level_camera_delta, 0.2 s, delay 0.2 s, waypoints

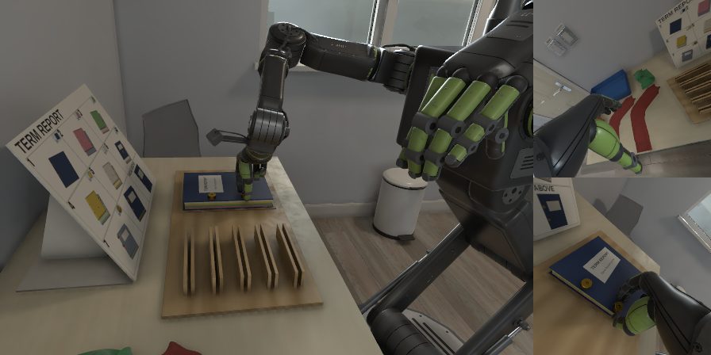R -27 415 798, -1 100 -1, -23 1 97, 28, tips 15 25 124, 24 68 125, 6 68 125, -10 40 66, -22 39 59. L 198 124 346, 0 100 0, 92 0 39, 96, tips 15 12 123, 21 -106 124, 4 -106 125, -13 -107 122, -28 -104 102. Base. Camera 466, 3 43 90, 100 -6 0

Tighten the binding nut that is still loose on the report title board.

R501499501501441500499t500500500i500500500m500500500r500500500l500500500 L499499500500500500500 B500500500
